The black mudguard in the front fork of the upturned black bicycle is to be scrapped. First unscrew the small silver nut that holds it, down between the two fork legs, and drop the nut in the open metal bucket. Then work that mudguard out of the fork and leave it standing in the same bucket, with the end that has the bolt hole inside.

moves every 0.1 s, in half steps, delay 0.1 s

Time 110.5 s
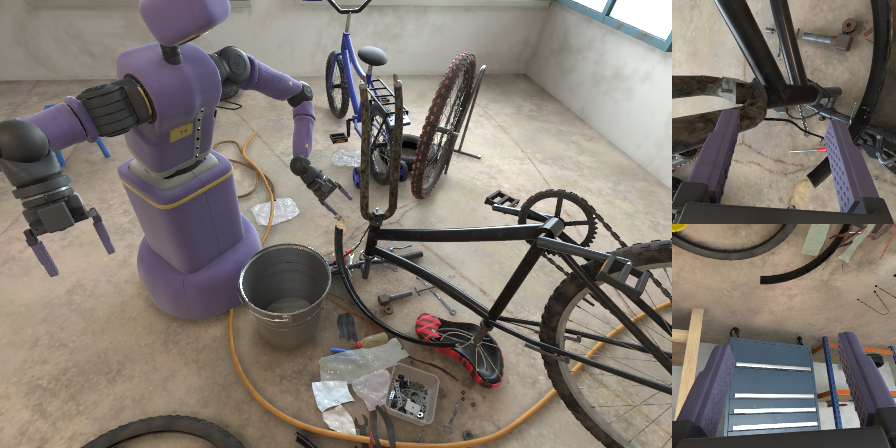C543 R404614345528588462580500560068e344594387 L511693476572567482433561457056e474625528

L506506521470482496500
L506508521470480496500
L505508519471480493500
L507508519471482493500
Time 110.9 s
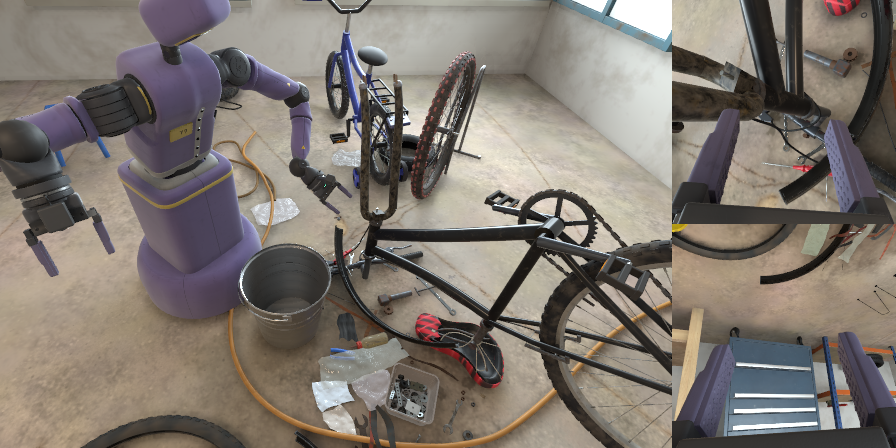C543 R404614345528588462580500560068e344594387 L512695480578559478443551435056e471627530

L508510521469482494500
L508510521470480496500
L510510520470480496500
L510510520469480494500
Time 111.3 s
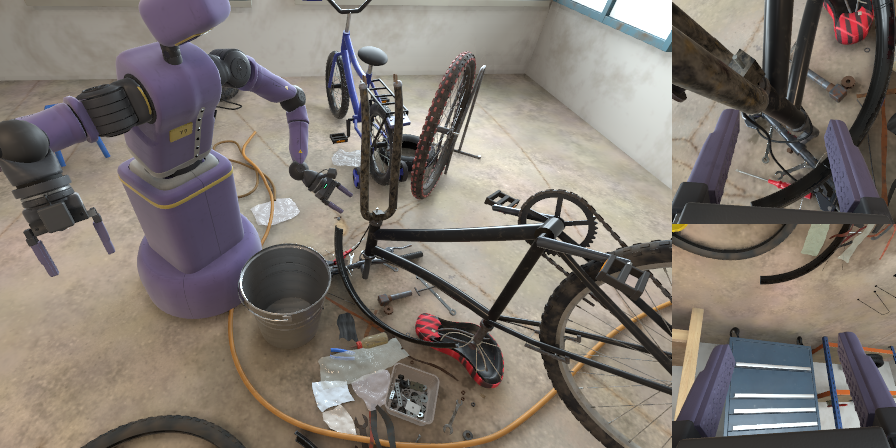C543 R404614345528588462580500560068e344594387 L515697485584549477458534416056e467631531

L510510522469480494500
L512510522471482493500
L514510521472482495500
L514510521470480496500
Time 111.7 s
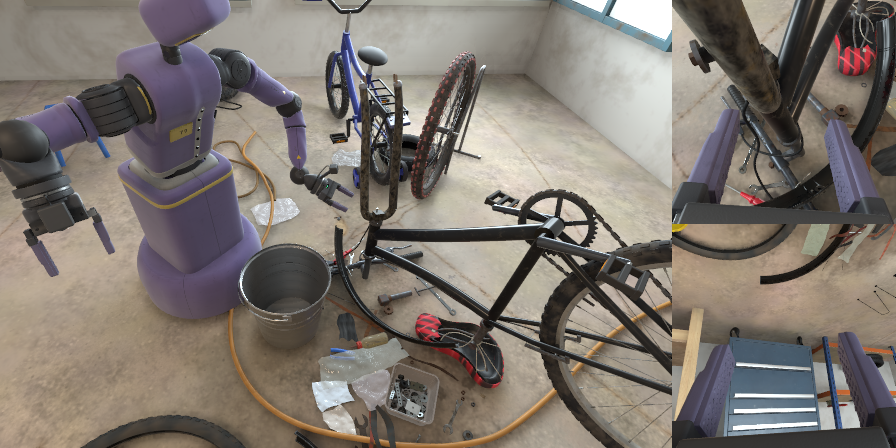C543 R404614345528588462580500560068e344594387 L518700489589540480472515405056e464635529

L515510523469480494500
L511508518478486496500
L505504509489494499500
hold
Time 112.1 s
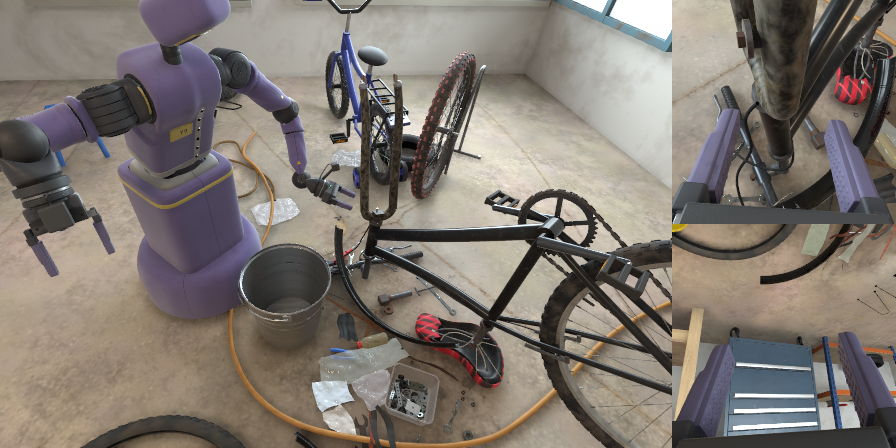C543 R404614345528588462580500560068e344594387 L520702493592534483482501402056e462638527

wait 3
L500498500
L501498498
hold
hold
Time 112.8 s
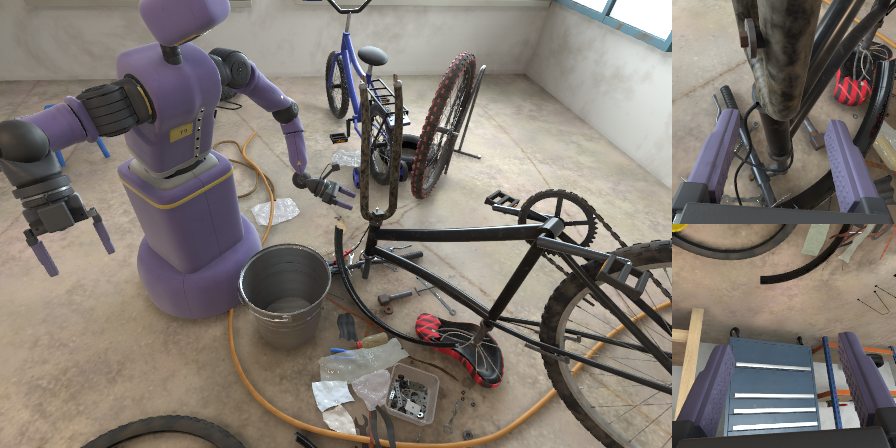C543 R404614345528588462580500560068e344594387 L520702493592534483482500402056e462638527

L501500502
hold
L506500500500498500496
L520504497
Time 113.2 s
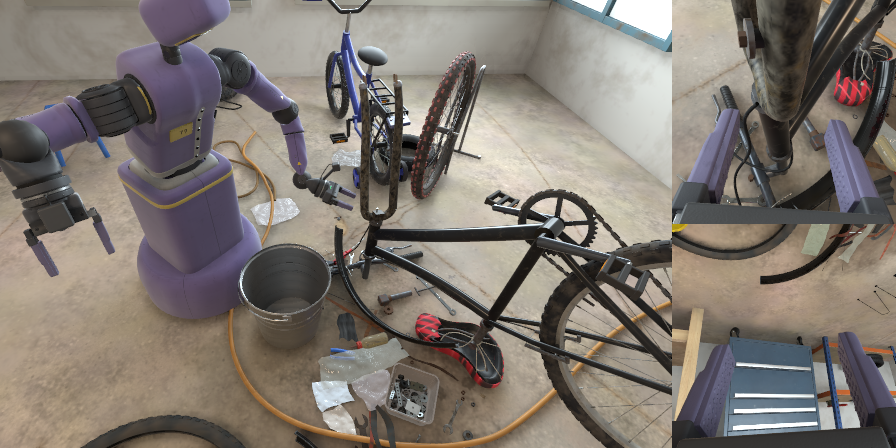C543 R404614345528588462580500560068e344594387 L521702493592534483482500402056e462638527

L531510493500500500492
L533512493
L534510495500500500496
L532510495
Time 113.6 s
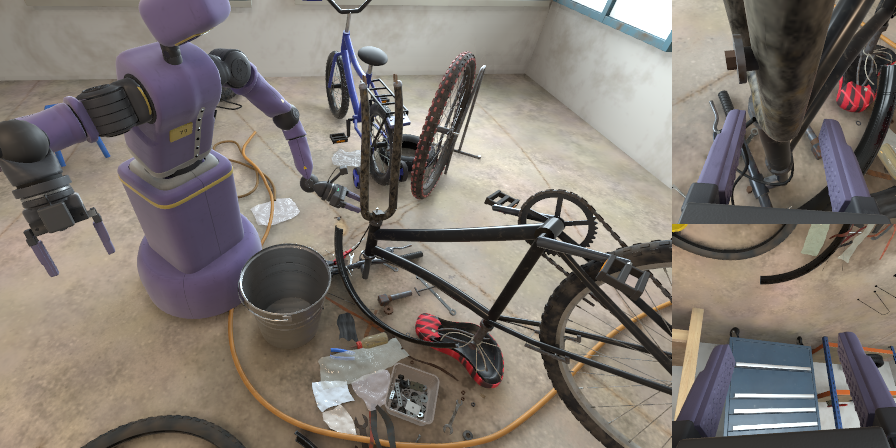C543 R404614345528588462580500560068e344594387 L529705491593534484482500402044e464641520

L526508495
L512504499
hold
hold
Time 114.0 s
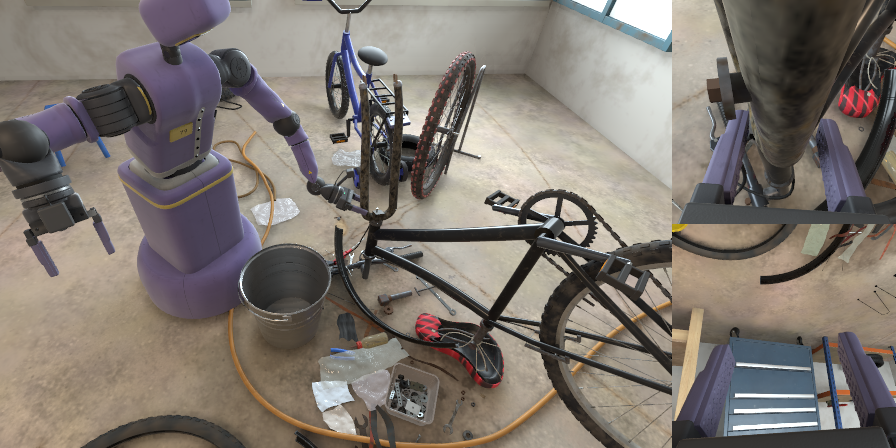C543 R404614345528588462580500560068e344594387 L532706491593534484483500402044e464642516

L498498501500500500460
L498498501500500500460
L498498501500500500460
L501496502500500500467
hold
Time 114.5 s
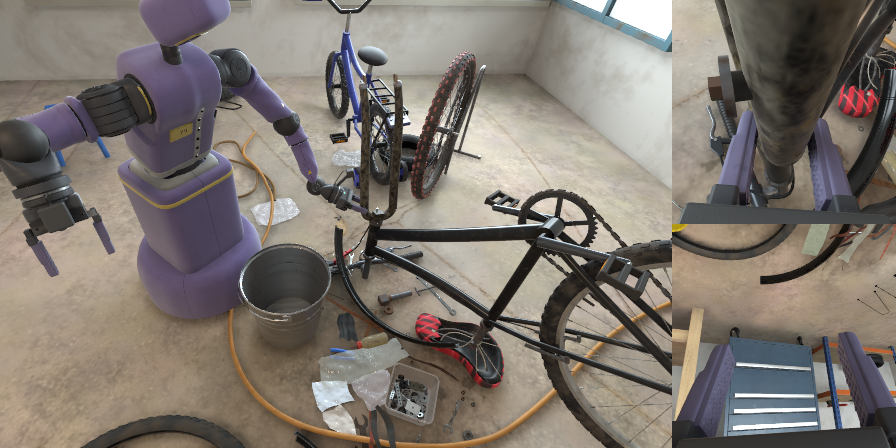C543 R404614345528588462580500560068e344594387 L532706491592534484483500402031e464642516

hold
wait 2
L497496497
L494496493
L491494490
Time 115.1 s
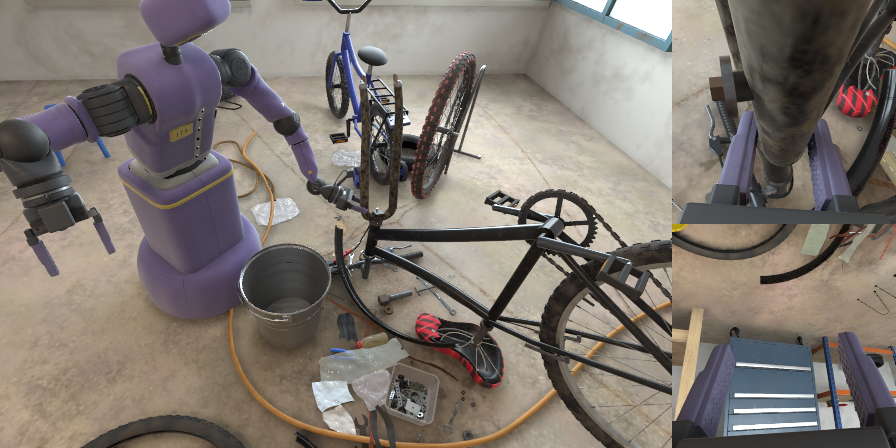C543 R404614345528588462580500560068e344594387 L532706491592535483483499402031e464642516

L487494489
R496500501 L486492485
L486492485
L490492486e505498495
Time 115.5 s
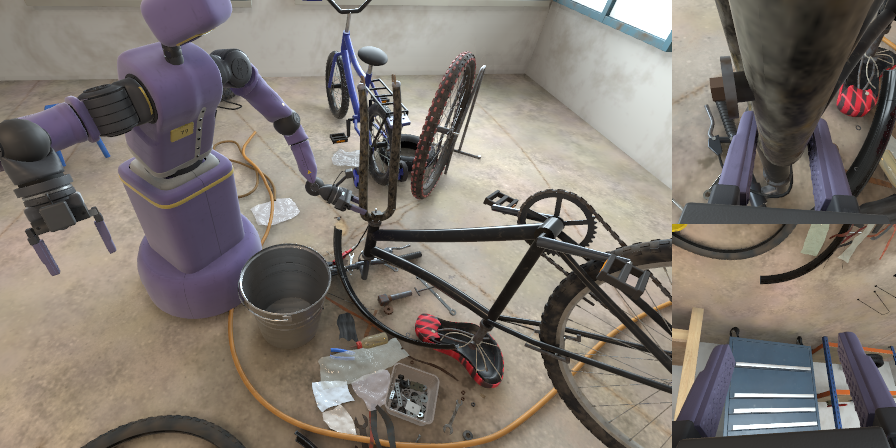C543 R404614346528588462580501560068e344594387 L531706489592535484483499401031e464642517

L494492491
hold
hold
R498500501
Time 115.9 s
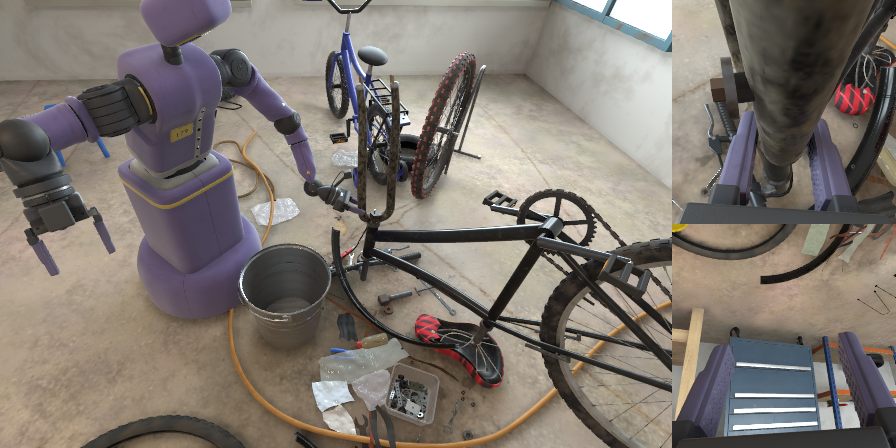C543 R404614346528588462580500560068e344594387 L530706488592535484483499401031e464642517

hold
hold
hold
L495492491
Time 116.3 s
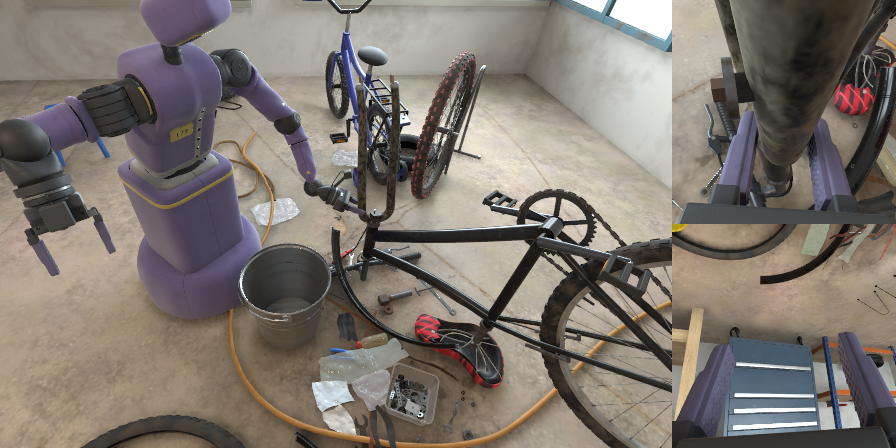C543 R404614346528588462580501560068e344594387 L530706488592535484483499401031e464642517

L490492486503498497500
L487494483
L485494483501498498500
R498500499 L485494481502498499500
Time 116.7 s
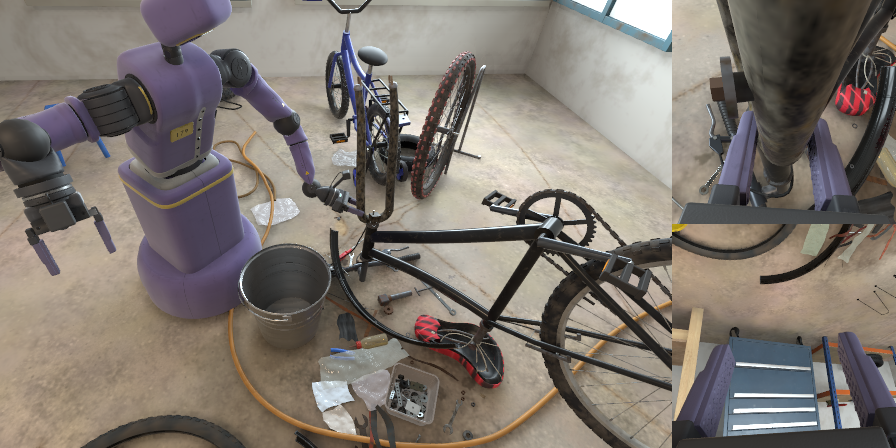C543 R404614346528588462580501560068e344594387 L528706487593534485485499401031e464642517

L484494479502498499500
L484494479
L484496479501498498500
L484496479
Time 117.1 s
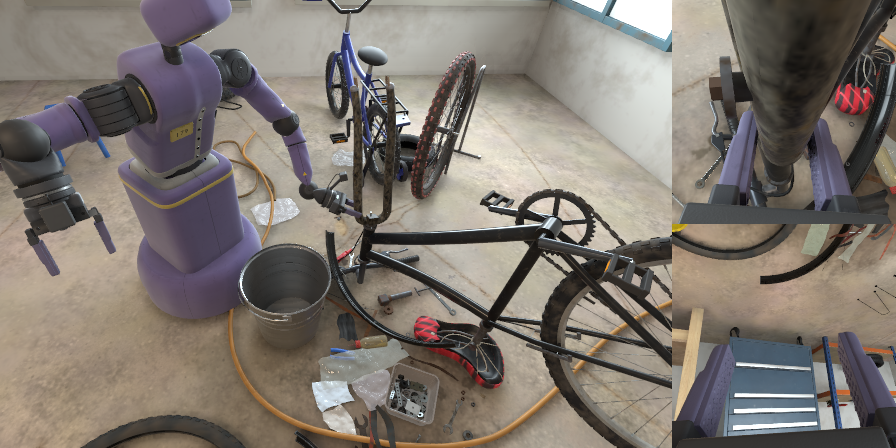C543 R404614346528588462580501560068e344594387 L526705484593535487487499401031e463643516

L484496479504498499500
hold
L492498488
hold
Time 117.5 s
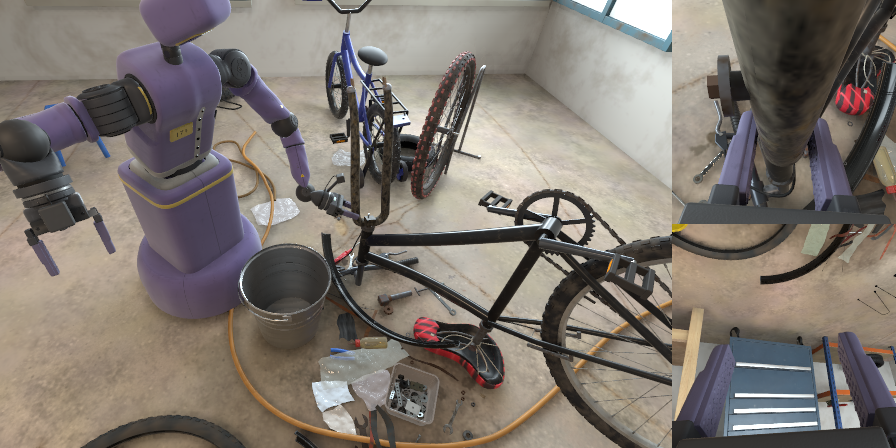C543 R404614345528588462580500560068e344594387 L524705483593534489488499401031e462643516

hold
hold
R502498501
R516498506503496495500
